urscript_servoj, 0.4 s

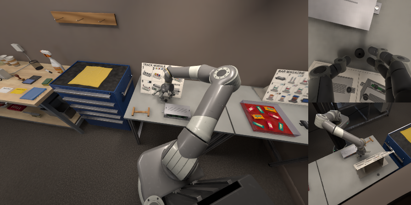R joints 62 58 61 98 -78 72 -72, 596 -202 51, 0 0 -100, 33 94 0, 40, tips 0 -35 176, 30 29 178, 0 29 178, -30 123 158. Torso joints 774. Base. Camera 11 131 787, 59 -21 -78, -34 -94 0
servoj([1.0897, 1.0202, 1.0715, 1.7046, -1.3650, 1.2648, -1.2573])
rq_move(187)
set_thumb([0.000, -0.035, 0.176])
set_index([0.030, 0.029, 0.178])
set_middle([0.000, 0.029, 0.178])
set_ring([-0.030, 0.123, 0.158])
set_torso([0.774])
set_base([0.000, 0.000, 0.0000])

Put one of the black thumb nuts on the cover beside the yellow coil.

servoj([1.0748, 1.0482, 1.0424, 1.7089, -1.3815, 1.2262, -1.2268])
rq_move(184)
set_thumb([0.000, -0.034, 0.176])
set_index([0.030, 0.031, 0.178])
set_middle([0.000, 0.032, 0.178])
set_ring([-0.030, 0.124, 0.157])
set_base([0.000, 0.000, 0.0001])
